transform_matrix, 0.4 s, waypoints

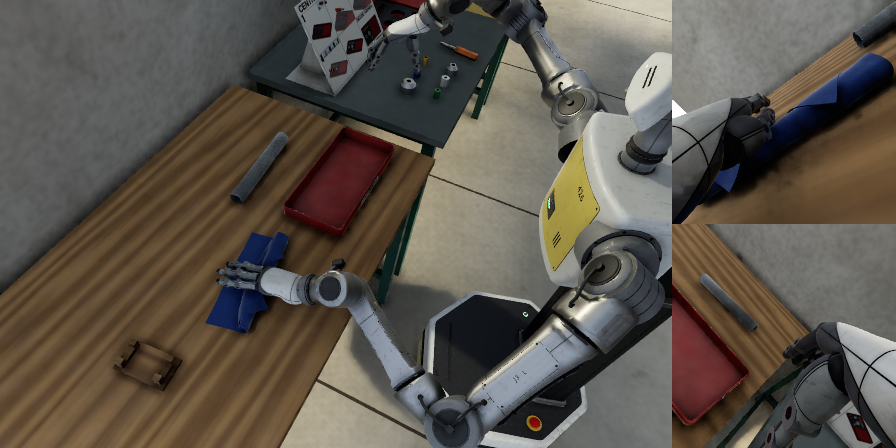R 538 -379 1069, 0 0 -100, 100 0 0, 104, tips 9 -10 133, 25 112 135, 7 113 135, -11 113 131. L 754 208 801, 41 -5 -91, -91 10 -41, 34, tips 32 -110 94, 29 -155 105, 5 -165 110, -19 -157 106. Base. Camera 534 756 1803, 7 -62 -78, -98 -17 5
right matrix: 0.000 1.000 -0.001 0.538 1.000 0.000 0.001 -0.379 0.001 -0.001 -1.000 1.069; gripper: 0.104; thumb: 0.009 -0.010 0.133; index: 0.025 0.112 0.135; middle: 0.007 0.113 0.135; ring: -0.011 0.113 0.131
left matrix: -0.113 -0.907 0.405 0.754 -0.994 0.102 -0.050 0.208 0.004 -0.408 -0.913 0.801; gripper: 0.034; thumb: 0.032 -0.110 0.094; index: 0.029 -0.155 0.105; middle: 0.005 -0.165 0.110; ring: -0.019 -0.157 0.106
base: 0.000 0.000 0.000

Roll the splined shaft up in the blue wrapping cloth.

right matrix: 0.000 1.000 -0.001 0.539 1.000 0.000 0.001 -0.378 0.001 -0.001 -1.000 1.068
left matrix: -0.110 -0.913 0.392 0.800 -0.994 0.101 -0.042 0.204 -0.001 -0.394 -0.919 0.792; gripper: 0.045; thumb: 0.029 -0.098 0.107
